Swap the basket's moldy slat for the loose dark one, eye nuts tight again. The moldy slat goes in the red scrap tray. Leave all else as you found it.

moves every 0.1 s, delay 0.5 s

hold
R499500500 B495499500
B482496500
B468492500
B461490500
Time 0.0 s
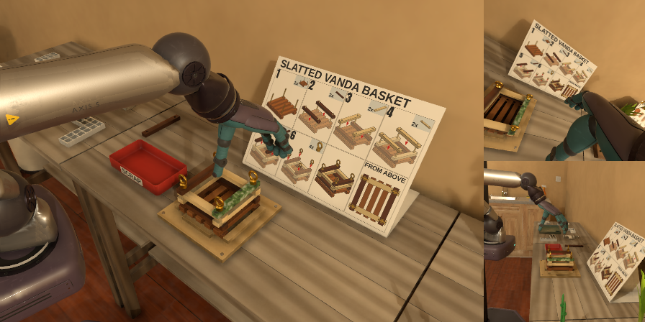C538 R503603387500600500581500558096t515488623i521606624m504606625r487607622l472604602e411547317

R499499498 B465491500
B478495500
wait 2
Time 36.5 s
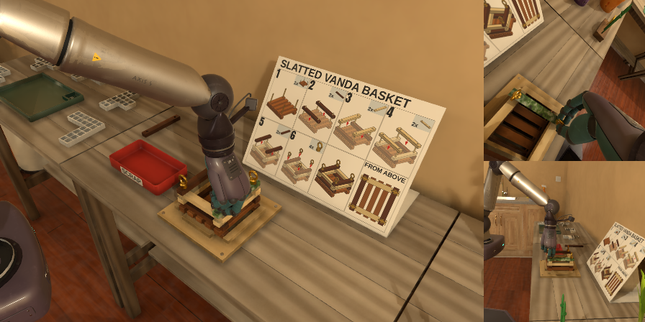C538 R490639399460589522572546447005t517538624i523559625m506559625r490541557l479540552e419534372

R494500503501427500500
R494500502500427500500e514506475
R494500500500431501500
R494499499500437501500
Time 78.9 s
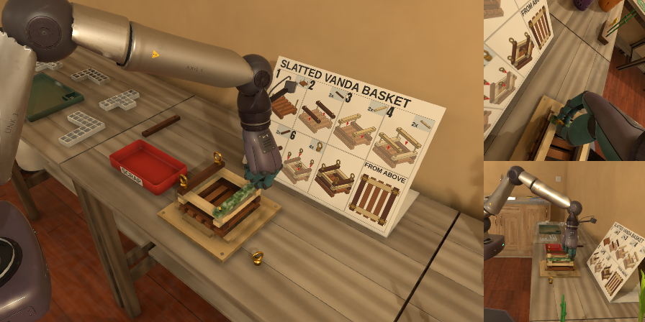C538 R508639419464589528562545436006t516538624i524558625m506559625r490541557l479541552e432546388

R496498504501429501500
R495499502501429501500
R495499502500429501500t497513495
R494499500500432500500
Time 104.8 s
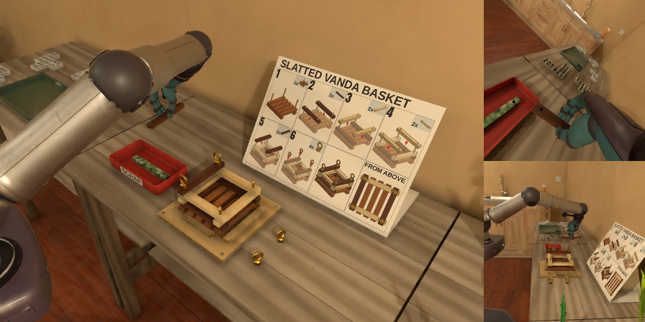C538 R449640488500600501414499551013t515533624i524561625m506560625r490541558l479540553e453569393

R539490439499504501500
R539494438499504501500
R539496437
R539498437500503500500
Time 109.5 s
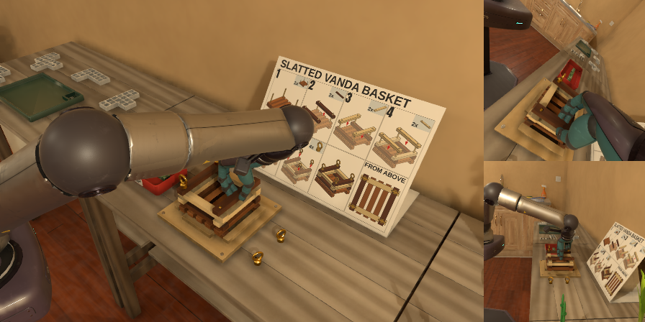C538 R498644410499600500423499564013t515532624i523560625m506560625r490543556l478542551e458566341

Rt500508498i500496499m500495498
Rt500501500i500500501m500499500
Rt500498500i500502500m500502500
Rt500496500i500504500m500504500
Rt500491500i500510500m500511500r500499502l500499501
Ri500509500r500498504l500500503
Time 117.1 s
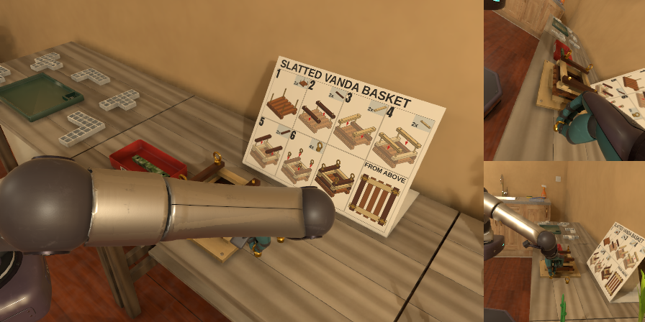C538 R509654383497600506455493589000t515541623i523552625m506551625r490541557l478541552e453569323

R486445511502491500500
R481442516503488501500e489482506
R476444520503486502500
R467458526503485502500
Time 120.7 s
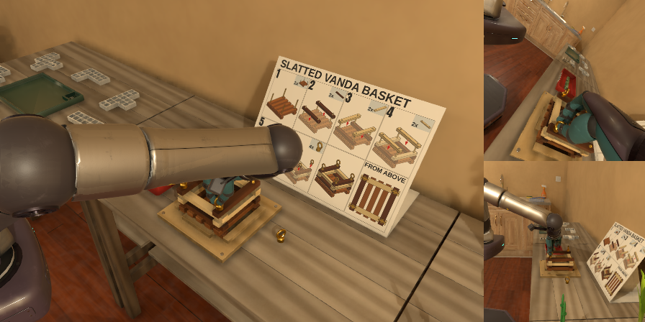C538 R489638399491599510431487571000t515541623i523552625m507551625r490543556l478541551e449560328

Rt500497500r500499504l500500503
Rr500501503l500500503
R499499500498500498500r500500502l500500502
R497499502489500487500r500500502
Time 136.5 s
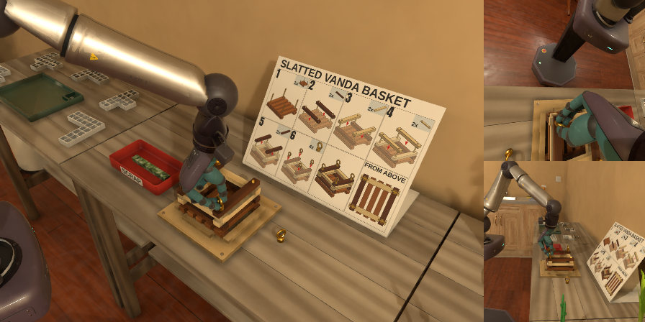C538 R488639399542589515412545481004t514536624i524554626m506556626r490542556l478541551e414538391

R503497496500442500500t500486500i499521499m500515500r500497503l501497503
R504497495500432500500t501490500i498519499r500499506l501498505
R505498495500428500500i499507500m500505500r500499504
R505499498500427500500i500499500l500500502
R505499499500427500500i500496500r500500502l500500502
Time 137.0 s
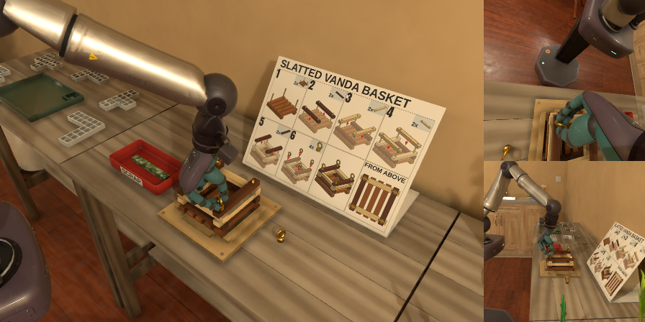C538 R489639399541589520416545471009t514533624i524556626m506558626r490542556l478541551e414538390

R505499500499427500500r500500502
R505499501499427500500i500499500r500500502l500500502
R504499503500427500500t500501500r500500502l500500502
R503500504500427500500r500500502
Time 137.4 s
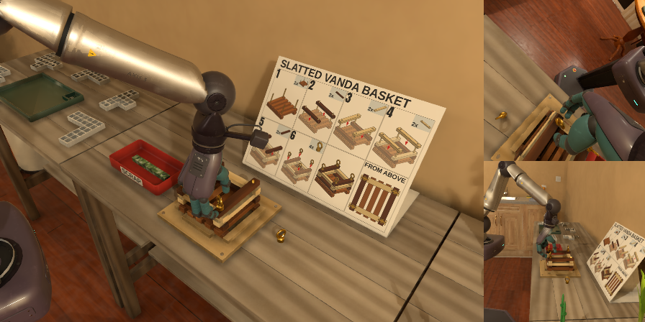C538 R489638399517589542456546422038t515521624i523576625m506573626r490540562l479539555e414536386

R502500504500427500500
R501500505500427499500
R500499505500427499500
R498499505500426499500
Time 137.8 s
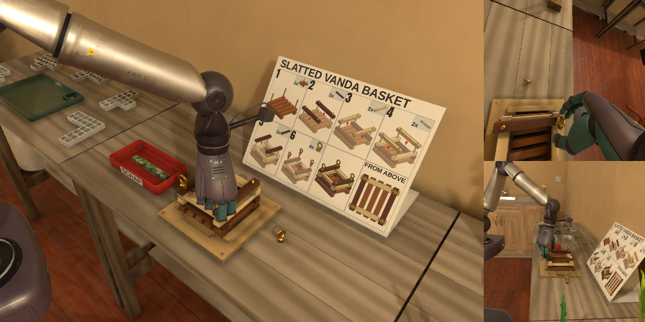C538 R490638399479589540531545417037t515520624i523573625m506573626r490540564l478539558e415535382

R497499504500426500500
R496499504500427500500
R496499503500427500500
R495500502501427500500
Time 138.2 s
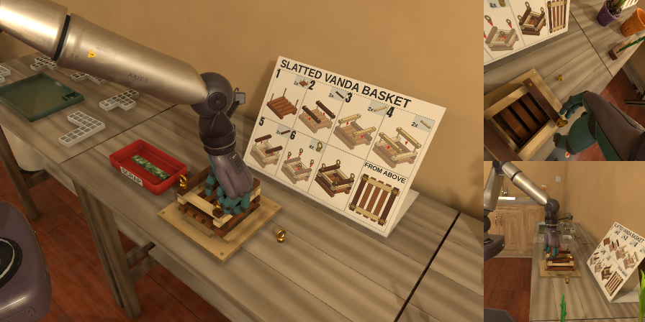C538 R490638399455589510584546470036t515521624i524573625m506573626r490540566l478539559e416534377

R494500501501427500500
R494500500501427500500
R494499499500426500500
R494499497500426500500
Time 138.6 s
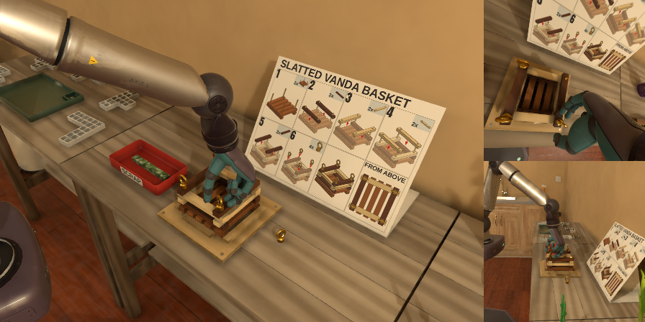C538 R489638400464589472577546545036t515521624i524573625m506573626r490540566l478539559e418534371

R494500496500427500500
R495500495500427500500
R496500495500427501500
R498501494500427501500
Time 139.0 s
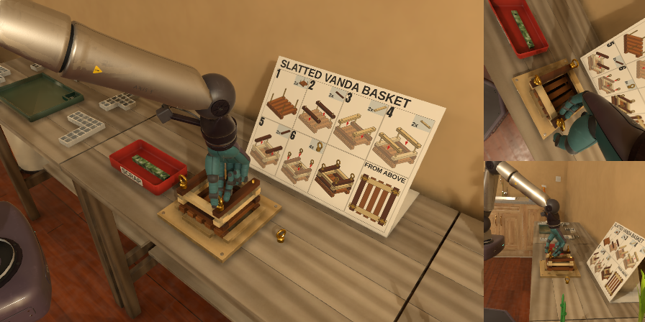C538 R489638400498589454516546588036t515521624i524573625m506573626r490540566l478539559e422534365

R499502494500427501500
R500502494500431501500
R500502496500451500500
R500501498500474500500
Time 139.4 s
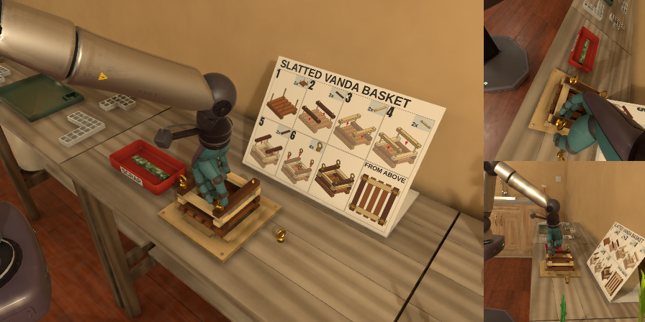C538 R489638399534589468443546568036t515521624i524573625m506573626r490540566l478539559e424536359

R499500499
hold
hold
R499499499500500500500
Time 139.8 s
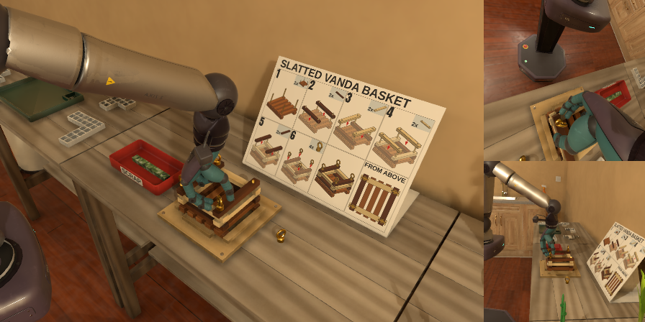C538 R489639399546589505411546501036t515521624i524573625m506573626r490540566l478539559e428537355

hold
Rt500505500i500496500m500494499
hold
Ri500495500m500494500
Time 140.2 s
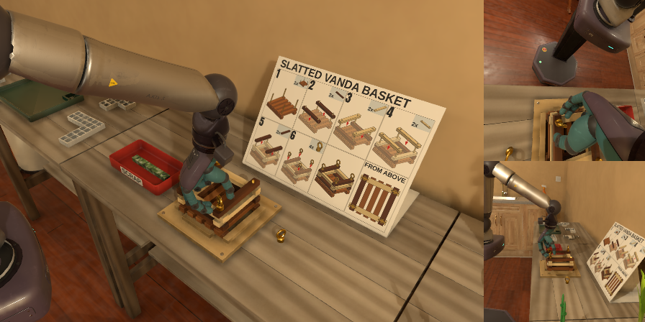C538 R489639399543589515413545481036t515521624i524573625m506573626r490540566l478539559e428538354

Rt500504500i500496500m500495500
Rt500504500i500496500m500495500
Rt500504500i500495500m500495500
Rt500504500i500495500m500495500
Rt500504500i500495500m500495500
Rt500504500i500495500m500495500
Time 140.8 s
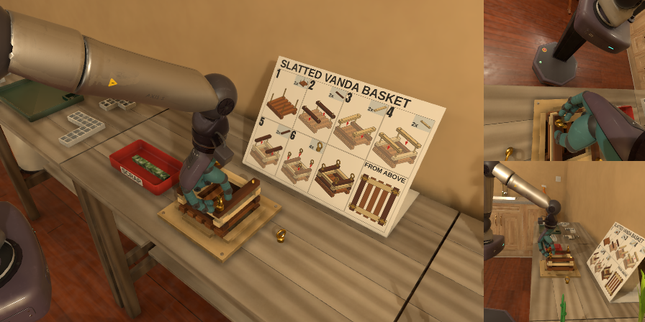C538 R488639399543589515413545481026t515526624i524568625m506566625r490540566l478539559e428538354

Rt500504500i500495500m500495500
Rt500504500i500495500m500500499
R500500500t499500500i500495500m500501499
R500500500500506500500i500494500
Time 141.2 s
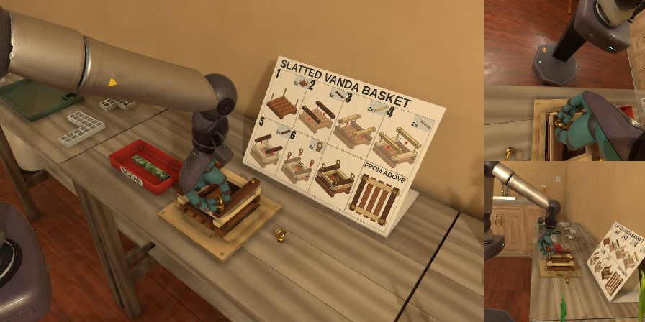C538 R489639399543589515413545481016t515530624i524562625m506560625r490540566l478539559e428538354

R500500501500517500500t500504499i500498499m500498499
R500501502500534500500t501512497i499497498m500495499r500500498l501500499
R500501504500552500500t502518494i498495497m499492497r500500497l501501497
R500500505500564500500t503518493i498492496m499491496
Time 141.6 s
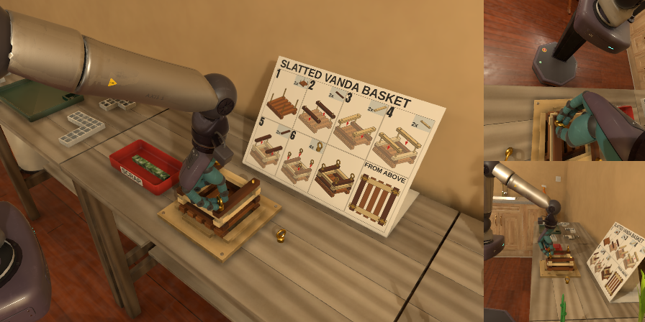C538 R488639399543589515413545481008t515534625i524556626m506557625r490540566l478539559e428538354

R501500505500571499500t503517494r500500497l501500497
R502500505501573499500r500500497l500500498
R503500504501573499500i497491497r500500497l500500498
R504500503500573499500r500500497l500500498
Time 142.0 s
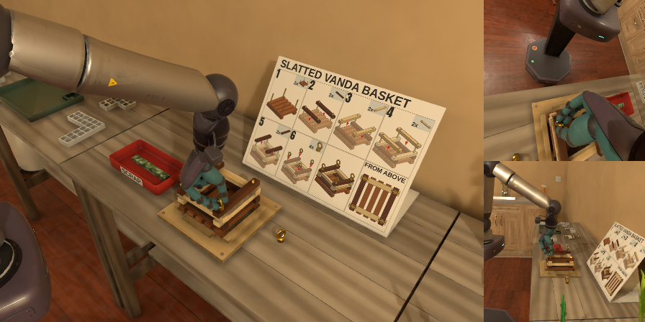C538 R489639399545589504411545503005t515536624i524555625m506558625r490540565l479539558e428537355

R504500502500573499500
R505500501500573499500r500501498l500501498
R505500499500573499500
R505500498499573499500
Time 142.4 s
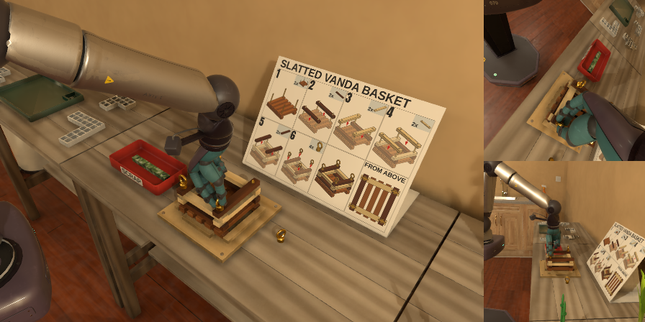C538 R489639400533589469442545568004t515537624i525555625m506557625r490540561l479540555e426536359

R504500497499573499500r499501499l500501499
R503500496499573499500
R503500495499573499500
R502500495499573500500t504516494r500501499
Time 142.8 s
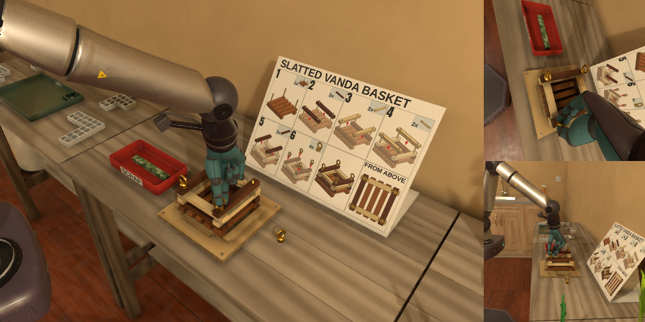C538 R489639400503589455504545589004t514537624i524555625m505557625r491540558l479540553e423535364

R501500494499573500500
R499500494499573501500
R498500494499573501500
R496500495499573501500
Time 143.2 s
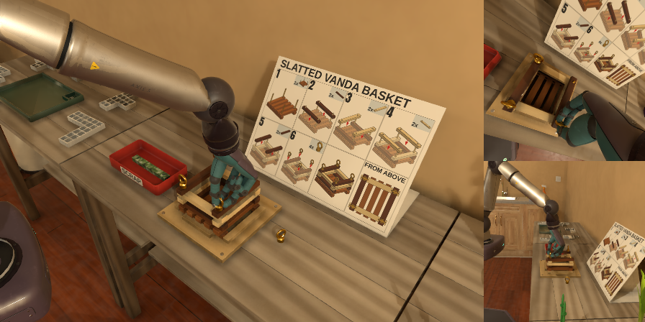C538 R490639399464589472576545547004t514537624i524555625m505557625r490542557l478541551e419534370

R495500496499573501500
R494500496500573501500
R494500497500573501500e500504514
R494500499500573501500
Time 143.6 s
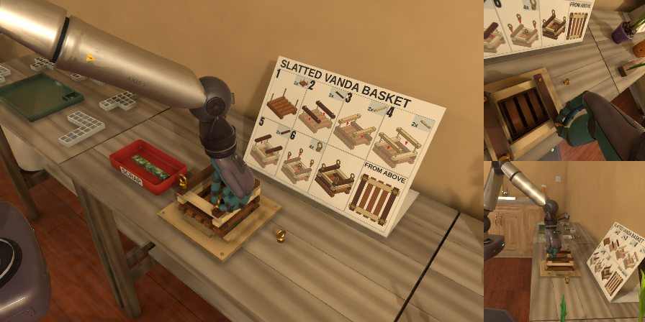C538 R490639399456589510585545472004t515537624i524555625m505557625r490542556l478541551e416534376

R494500500501573502500
R494500501501573501500
R494500503501573501500
R494500504501573501500
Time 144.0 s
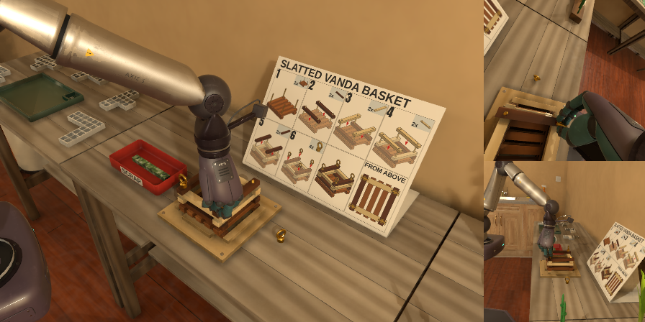C538 R490639398479589540534545417004t515537624i524555625m505557625r490542556l478541551e414535382

R495501505502573500500t504515495i497490496m500491496r500501499
R496500504502560500500
R498500503502537500500t502516494i498492496m500492496
hold
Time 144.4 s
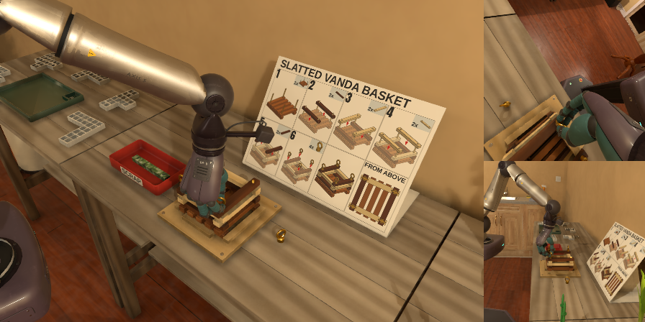C538 R489639398517589542459545421004t515537624i524555626m505557625r490542556l478541551e414536387

R500500500501505500500
hold
Rt501511497i499493498m500495498
Rt501508498i499495499m500496499
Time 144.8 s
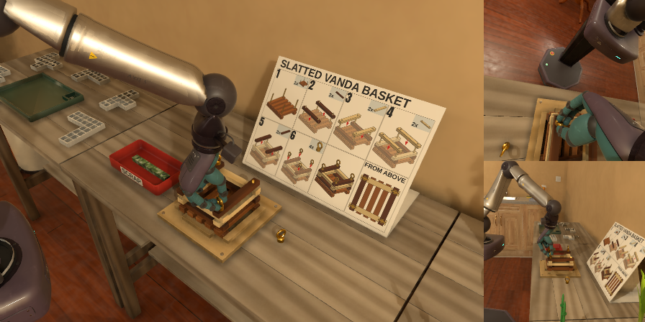C538 R489639399541589520417545468004t515537624i524555626m505557625r490543556l478541551e413538392

R499500499501499499500t500503499i499498499m500499499
R500500499501496499500t500499500i500501500m500501500
R500499499501488499500t500497500i500504500m500503500
R500498498500478500500t500496500i500506500m500505500
R501497496500460500500t500486500i501516500m500515500r500498504l500500503
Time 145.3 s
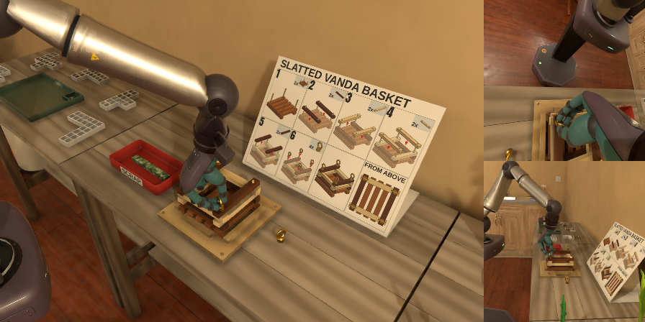C538 R489639399542589514412544481004t515537624i524556625m505556625r490543556l478541551e414539393

R503496495500443500500t500488500i501518499r500499504l500499503
R504497495500433500500i499510500m501508500r500498507l501498506
R505498496500428500500i499502500
R505499498500427500500r500500503l500500503
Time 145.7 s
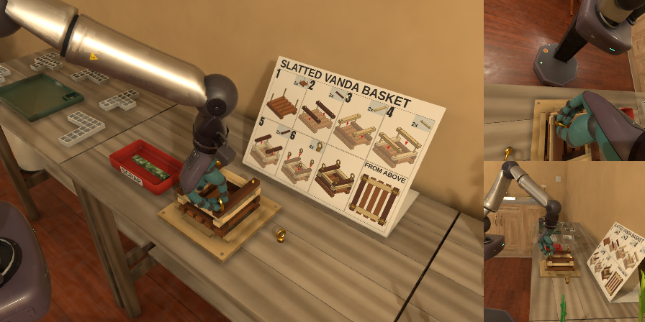C538 R489639399542589517414545477008t515535624i524557625m505558625r490543556l478541551e414538392

R506499499500427500500r500500502l500500502
R505499500500427500500r500500502
R505500501500427500500
R504500503500427500500r500500501l500500501
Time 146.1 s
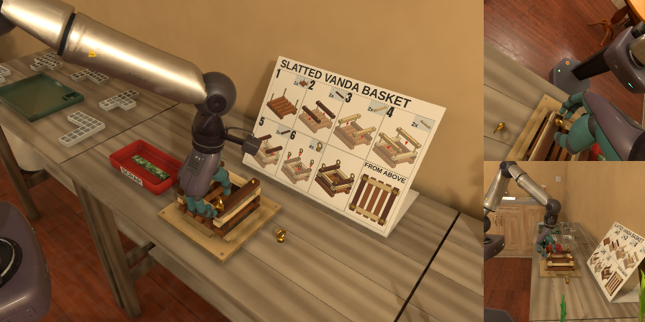C538 R489638399526589538441545433036t515522624i524574625m506572625r490541561l478540555e414537389

R503499504500427499500
R502499504500427499500
R501499504500427499500
R500500505500427499500
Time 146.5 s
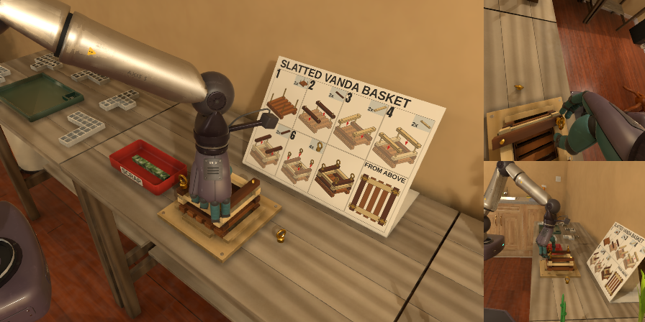C538 R490638399488589544512546412036t515521624i524573625m506572625r490541565l479539559e414535384

R499499505500427500500
R497499505500427500500
R496499504500426499500
R495499503501426499500
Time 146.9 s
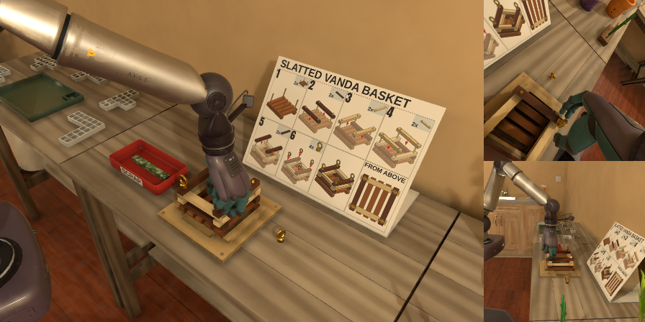C538 R490638399458589520575546453036t515521624i524573625m506572625r490541566l478539560e415534379

R495500502501427500500
R494500501500427500500
R494500500500427500500
R494499499500427500500
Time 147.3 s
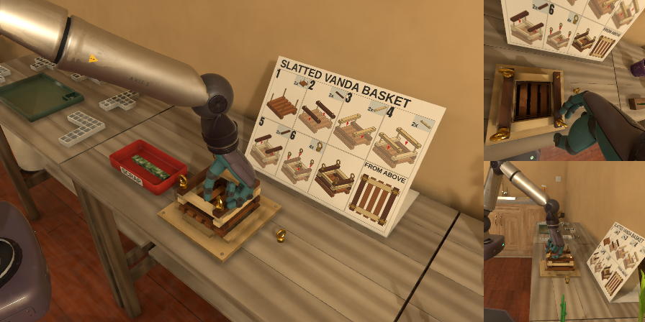C538 R490638400458589480585546527036t515521624i524573625m506572625r490541566l478539560e418534373

R494499497501427500500
R495500496501426500500
R495500495500426500500
R496500495500427500500
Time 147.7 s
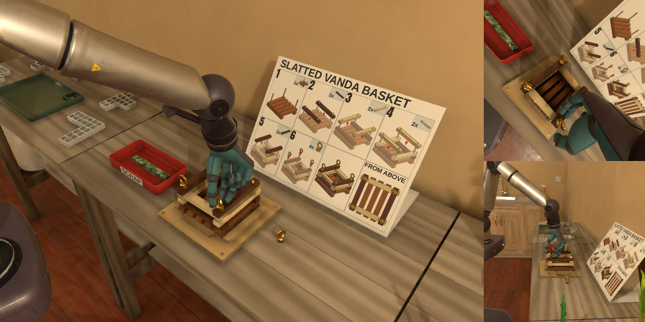C538 R489638400488589456534546582036t515521624i524573625m506572625r490541566l478539560e421534367

R497501494500427501500
R499502493500427501500
R500502494500431501500
R500502496500451500500
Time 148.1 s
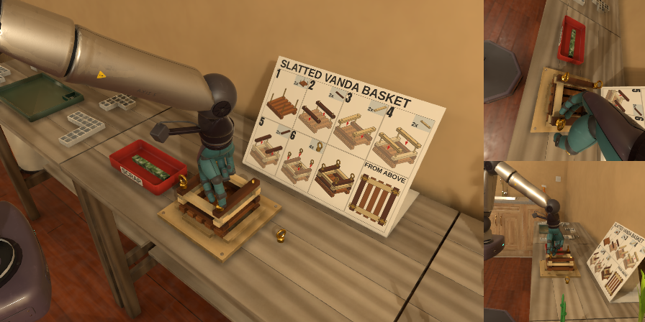C538 R489638400526589462459546579036t515521624i524573625m506572625r490541566l478539560e424535361

R500501498500474500500
hold
hold
hold
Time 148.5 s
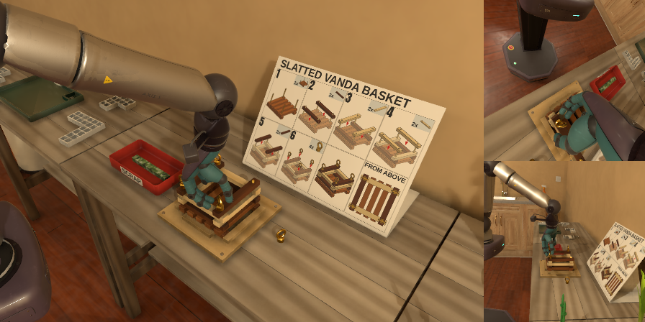C538 R489639399546589496413546520036t515521624i524573625m506572625r490541566l478539560e427537357

hold
Rt500505500i500496500m500495500
hold
Ri500496500m500495500
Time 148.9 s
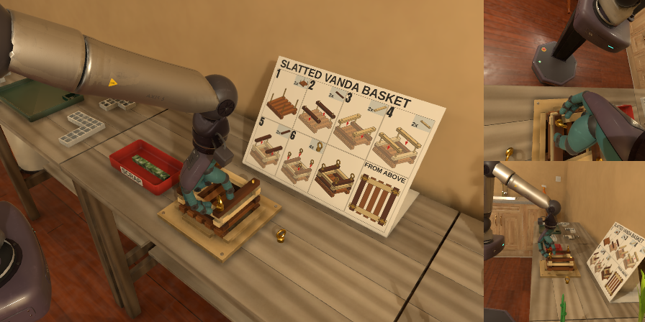C538 R489639399543589515413545481036t515521624i524573625m506572625r490541566l478539560e428537355

Rt500504500i500496500m500495500
Ri500496500m500495500
Rt500504500i500496500m500495500
Rt500504500i500496500m500495500
Rt500504500i500496500m500495500
